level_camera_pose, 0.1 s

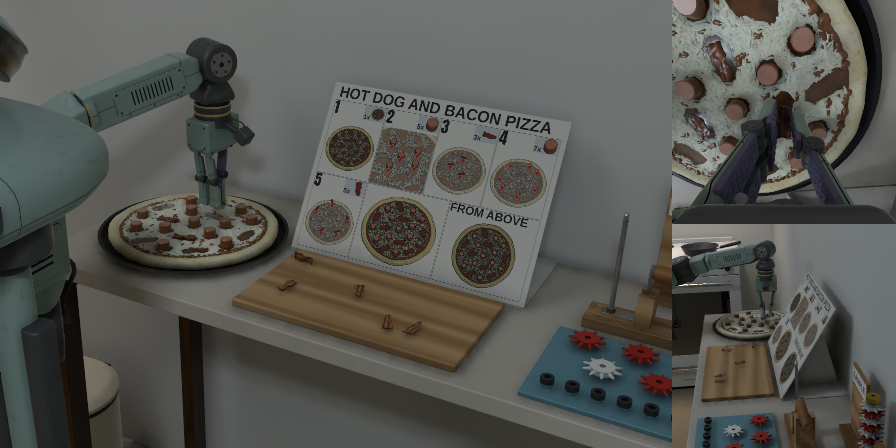R -201 649 1567, 0 100 -1, 57 0 82, 13. Camera 711, 1 41 91, 100 -3 0
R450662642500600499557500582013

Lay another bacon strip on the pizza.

R450663642500600500557500582010
